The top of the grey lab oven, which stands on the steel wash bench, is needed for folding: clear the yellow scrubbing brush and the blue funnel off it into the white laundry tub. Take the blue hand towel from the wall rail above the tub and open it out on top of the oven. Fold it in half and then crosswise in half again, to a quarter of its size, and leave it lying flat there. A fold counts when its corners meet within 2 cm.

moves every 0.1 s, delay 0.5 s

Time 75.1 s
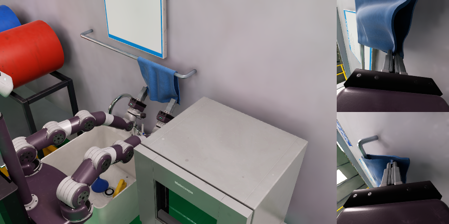C536 R506755625544430557543572555003e444766540 L466757658549430552548572551008e392760591

R479494472496499503500 L476490475496504504500
R480494473496499503500 L477491476497504503500
R484494478496499502500 L480492480498503502500
R488495484498499502500 L486494486498502502500
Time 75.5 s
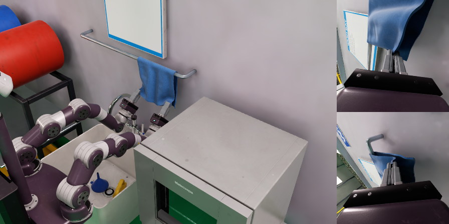C536 R497752613546437562538577551003e438749531 L456754647556437553546577544008e387739588

R494498492499499501500 L493496493
R498499498 L498498498500501500500
hold
hold
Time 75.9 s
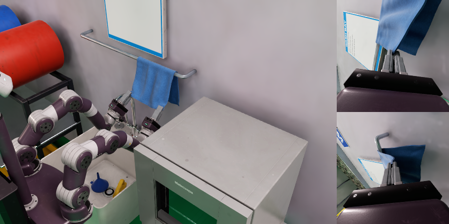C536 R488750602548443567534582546003e431737522 L446751637563443553543582537008e381726583

hold
hold
hold
hold
